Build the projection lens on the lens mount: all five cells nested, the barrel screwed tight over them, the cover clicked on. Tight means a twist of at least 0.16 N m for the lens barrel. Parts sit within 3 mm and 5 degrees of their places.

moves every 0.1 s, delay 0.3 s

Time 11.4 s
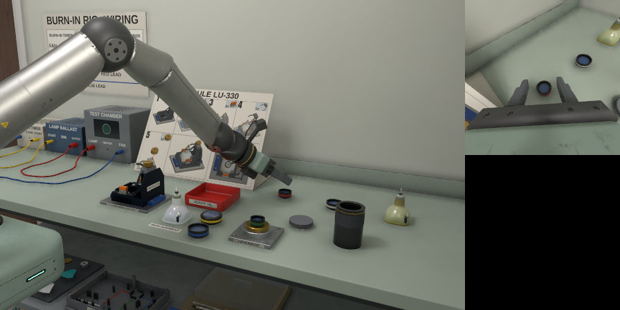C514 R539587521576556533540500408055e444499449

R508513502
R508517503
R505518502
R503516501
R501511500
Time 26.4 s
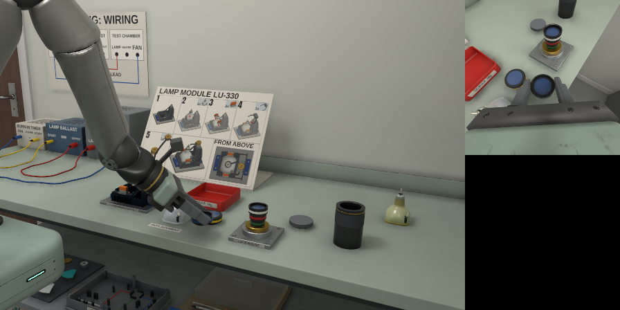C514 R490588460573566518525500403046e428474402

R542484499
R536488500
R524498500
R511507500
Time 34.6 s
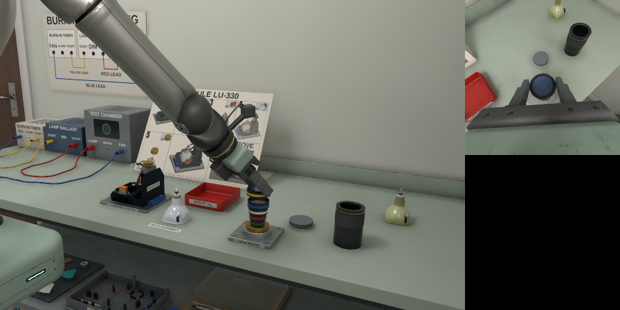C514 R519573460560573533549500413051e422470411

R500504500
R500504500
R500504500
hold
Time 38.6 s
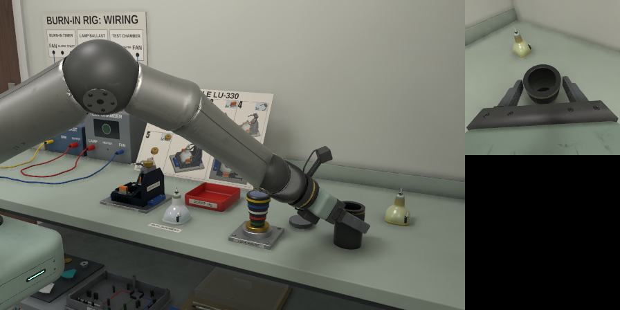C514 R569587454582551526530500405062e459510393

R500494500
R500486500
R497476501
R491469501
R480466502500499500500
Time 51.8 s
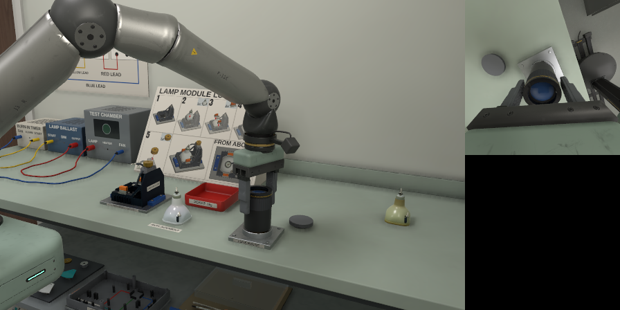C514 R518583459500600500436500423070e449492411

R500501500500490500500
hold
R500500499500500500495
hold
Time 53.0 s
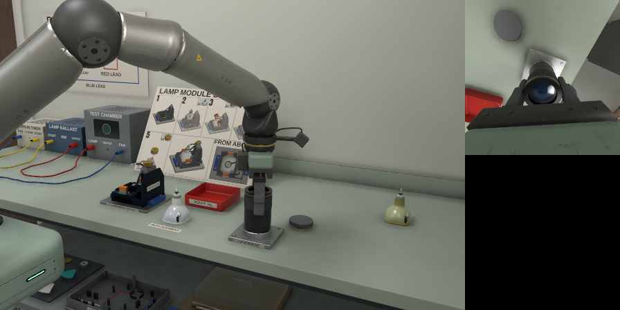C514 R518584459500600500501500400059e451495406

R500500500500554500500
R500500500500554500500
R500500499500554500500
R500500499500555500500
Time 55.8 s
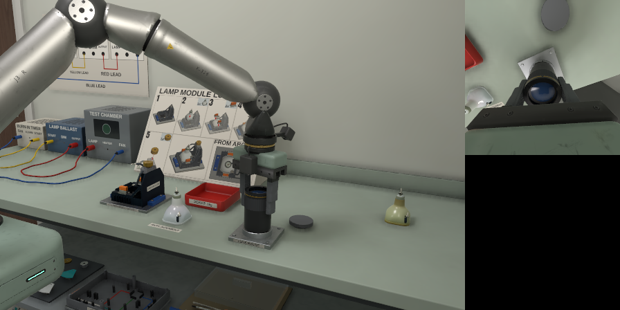C514 R518584459500600500566500425059e436489447

R500501499500523501500e493517533
R500500500500519500500e492522539
R500500500500510500500
hold
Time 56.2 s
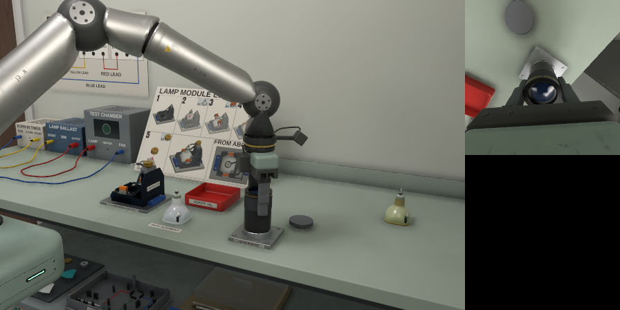C514 R518584459500600500520500402059e434491453

hold
R501500500500500500514
R501500500500500500511
R500500500
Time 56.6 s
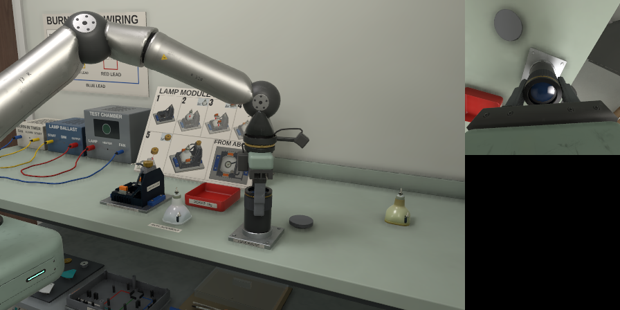C514 R517584459500600500502500400059e432496462

hold
R500500500500491500500e499500501
R500500500500470500500
R500500500500453500500
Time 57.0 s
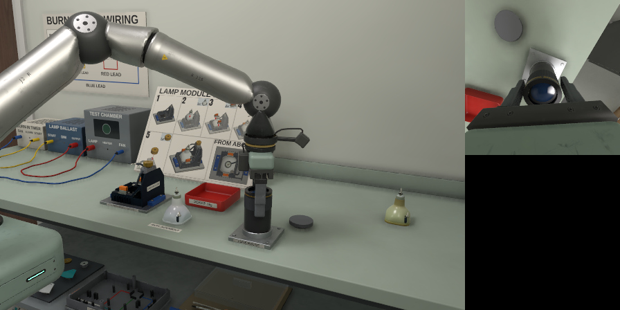C514 R518584459500600500501500400070e432496462

R500499499500447500500
R500500500500446500500
R500500500500446500500
R500500500500446500500
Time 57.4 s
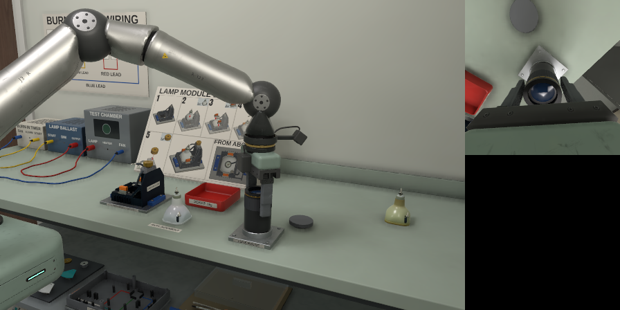C514 R518584459500600500541500409070e432495460

R500500500500446500500
R500500500500446500500
R500500500501446500500e503496488
R500500500501446500500
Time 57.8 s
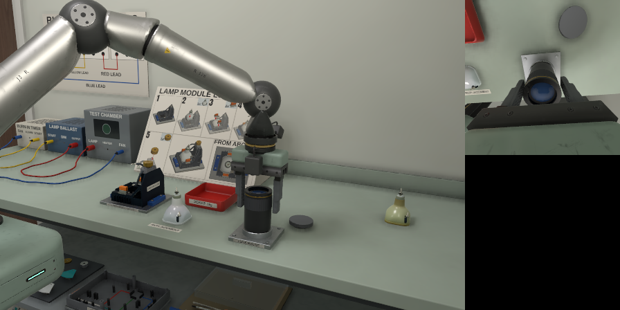C514 R518584459500600500595500469070e434491453

R499500500500446500500
R500499500500447500500
R500499500500446500500
R500500500500446500500
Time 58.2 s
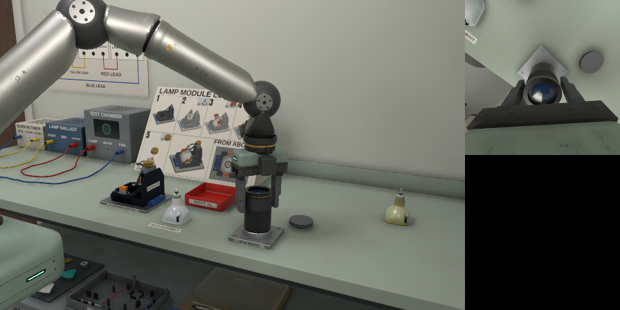C514 R518584459500600500587500549070e436489447

R500501500500446500500
R500500500500446500500
R500500500500447500500
R500500500500447500500
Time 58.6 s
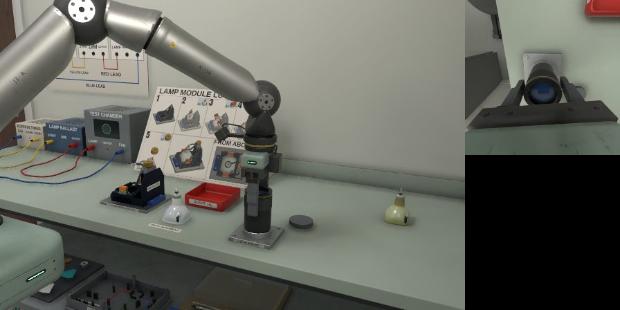C514 R518584459500600500523500597070e437487440

R500500500500446500500
R500500500500446500500
R500500500500446500500e504500490
R500500500500446500500
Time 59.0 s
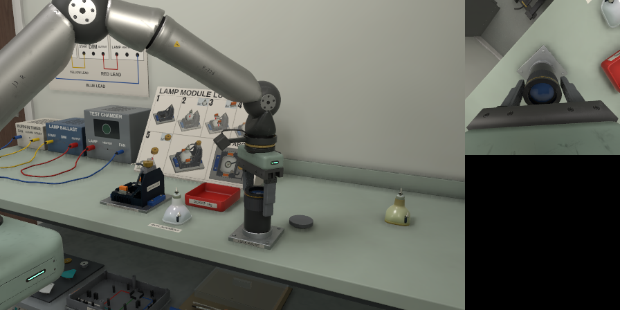C514 R518584459500600500444500583070e440487434

R500500500500446500500
R500500499500446500500
R500500500500447500500
R500501500500447500500
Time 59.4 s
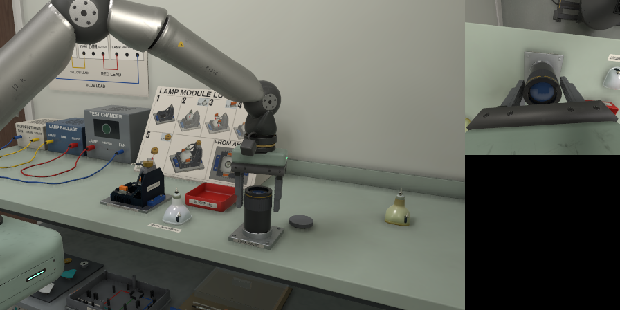C514 R518584460500600500401500514070e442487428

R500501500500446500500
R500500500500446500500
R500499500500446500500
R500500500500446500500
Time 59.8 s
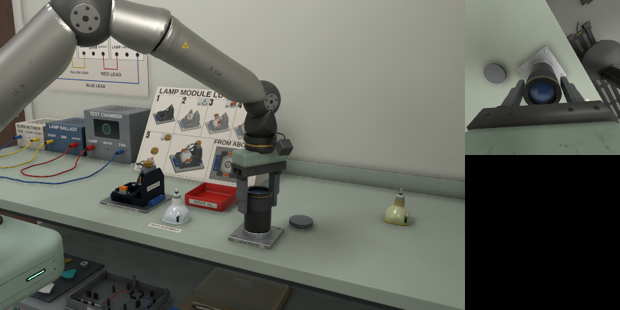C514 R518584459500600500423500437070e444488422

R500501500501446500500
R500500500501455500500e503504491
R500500500500476500500
hold
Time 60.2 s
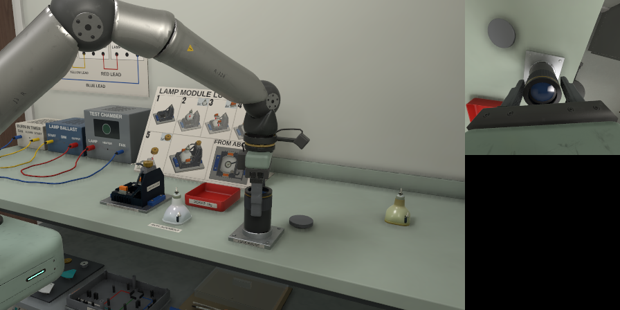C514 R518584459500600499495499400070e447490416

hold
R500500499500501500495
hold
R500500500500500500495
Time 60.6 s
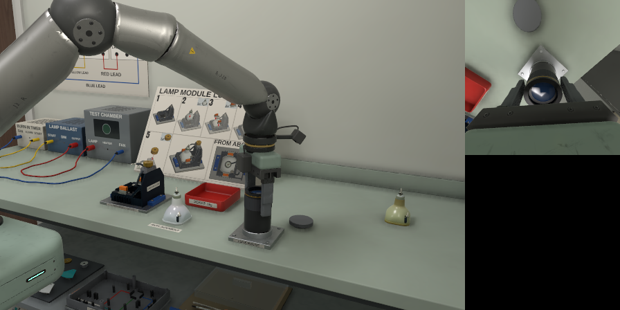C514 R518584460500600500536500407070e447491413

hold
R500500500500500500495
hold
hold
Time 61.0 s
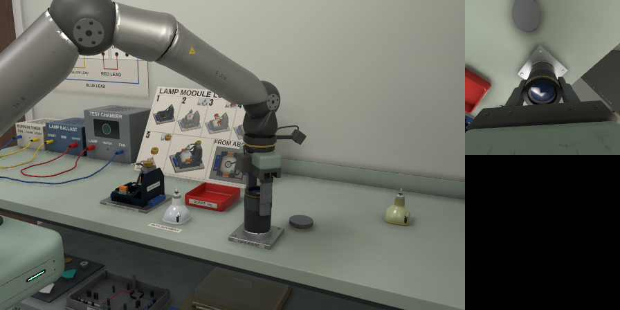C514 R518584459500600500536500407060e447491413

hold
R500500500500500500495
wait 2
R500500500500523500500
R500500500500546500500
R500500500500554500500
R500500500500554500500
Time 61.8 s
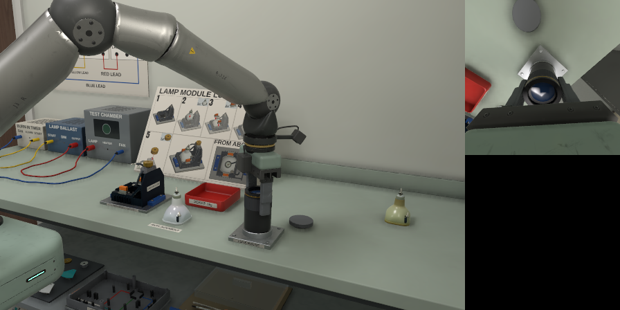C514 R518584459500600500531500405059e447491413

R500500500500554500500
R500500500500555500500
R500500500500555500500
R500500500500554500500
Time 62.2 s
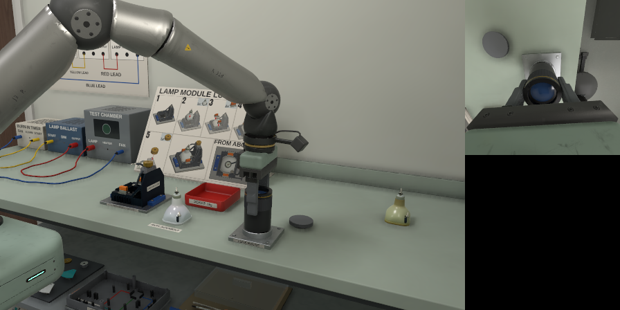C514 R518584459500600500452500412059e445489419

R500500500500554500500
R500500500500554500500
R500500499500554500500
R500500499500554500500
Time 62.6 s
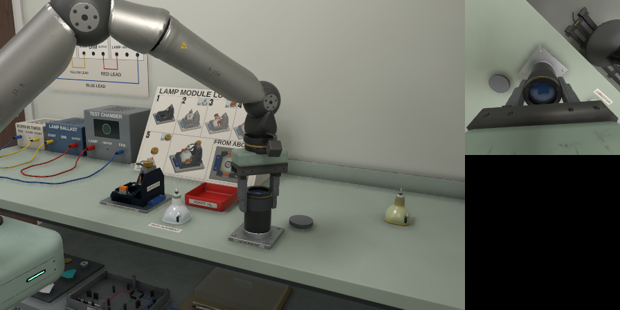C514 R518584459500600500403500477059e443488424

R500500500500554500500e494499517
R499500500500555500500
R499500500500555500500
R499500500500554500500
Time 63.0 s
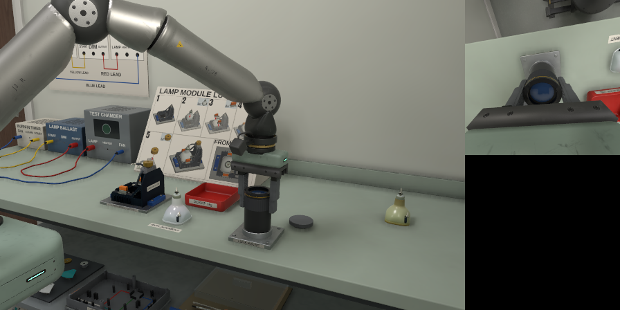C514 R518584459500600500417500556059e441487430

R499500500500554500500
R499500500500554500500
R499500500500554500500
R499500500500554500500
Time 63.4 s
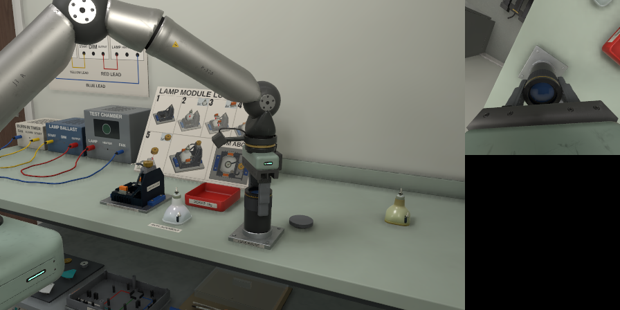C514 R518584459500600500487500599059e439487437

R499500500500555500500
R499500500500555500500e495504517
R500500500500554500500
R500500500500554500500
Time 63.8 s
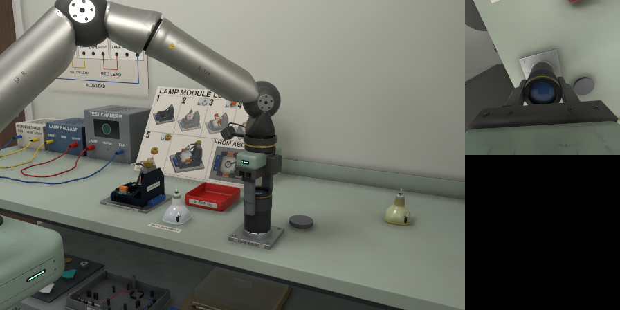C514 R518584459500600500564500576059e437488443

R500500500500554500500
R500500500500554500500
R500500500500554500500
R500500500500554500500
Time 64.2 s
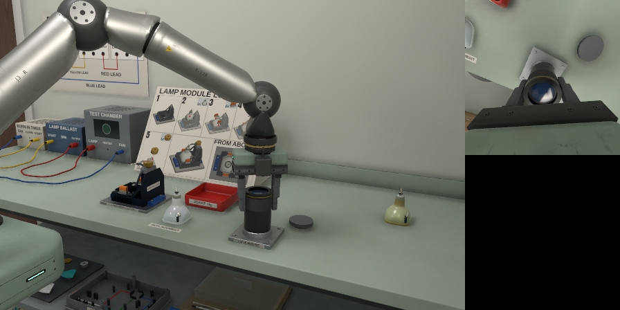C514 R518584459500600500600500503059e435490450

R500500500500555500500e496509518
R500500500500554500500
R500500500500547500500
R500500500500539500500
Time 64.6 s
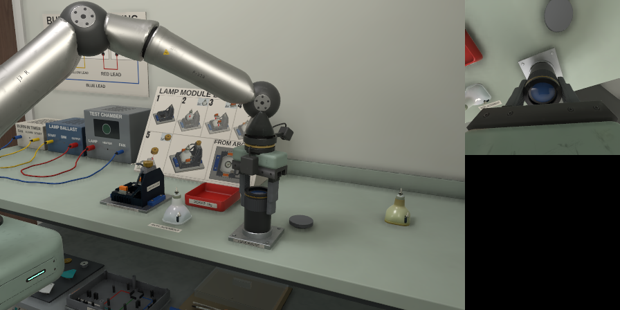C514 R518584459500600500570500428059e433492456

R500500500500523500500
R500500500500508500504
hold
hold
